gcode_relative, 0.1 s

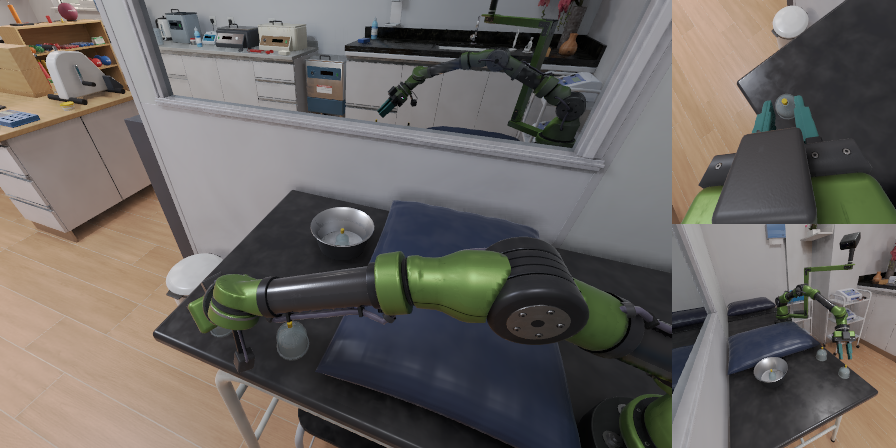R 471 528 97, 66 21 -72, 30 -95 0, 30. Camera 59 466 559, 73 -31 -61, -39 -92 0

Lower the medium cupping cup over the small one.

G91 G1 X2.7 Y0.9 Z-2.4
